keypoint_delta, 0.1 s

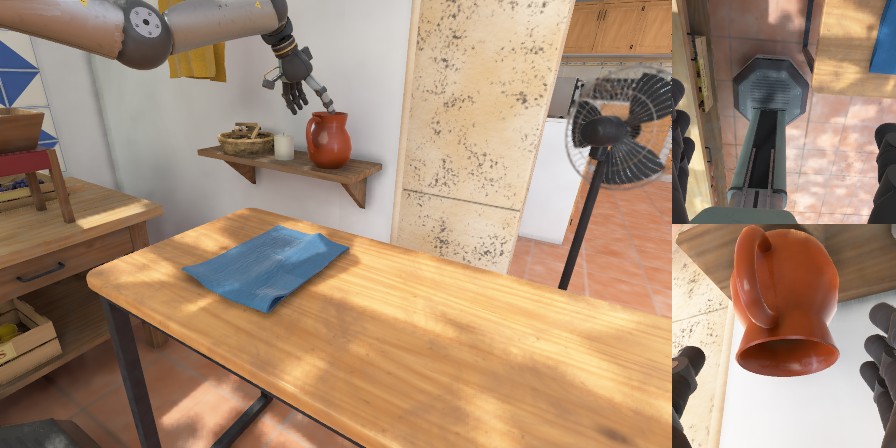R -58 84 996, 40 85 35, -67 1 74, 114, tips 0 -67 145, 23 65 147, 0 65 147, -23 64 147. L -504 -159 847, 0 100 0, 85 0 -52, 126, tips 0 76 145, 23 -74 147, 0 -74 147, -23 -74 147. Camera 1154, 1 39 92, 100 -2 0

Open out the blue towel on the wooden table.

R497509470500503509469512490t500498500i500502500m500502500r500503499 L500500500500500501500500501
